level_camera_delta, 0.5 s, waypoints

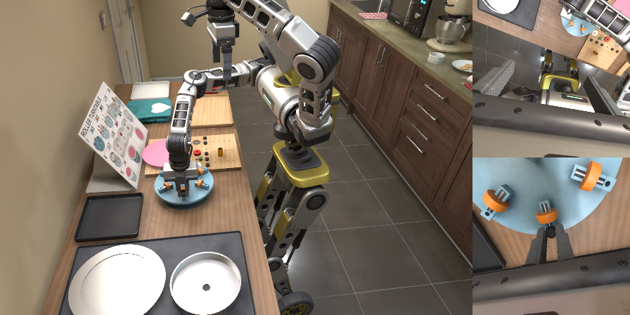R -183 837 904, 0 100 0, 99 0 11, 15. L -39 373 895, 0 100 0, -27 0 96, 110. Base. Camera 921, 0 60 80, 100 0 0

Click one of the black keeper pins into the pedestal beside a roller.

R501498499500500500515 L500500500
